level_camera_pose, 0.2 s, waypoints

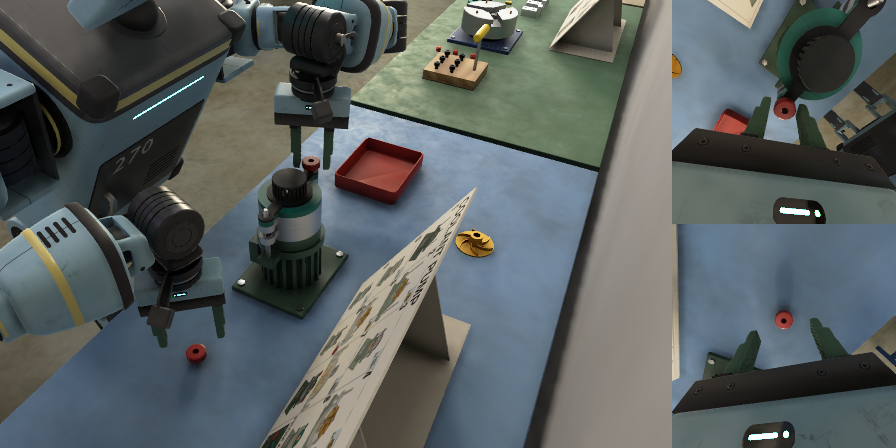R -189 648 516, 1 100 0, -97 1 -23, 70. L -24 505 758, -1 100 0, -100 -1 6, 37. Base. Camera 707, 2 65 76, 100 -3 0
R453662379501600500403501477070 L494626440499600500400499506037 B500500500

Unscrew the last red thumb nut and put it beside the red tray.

L494626440499600500400499504000
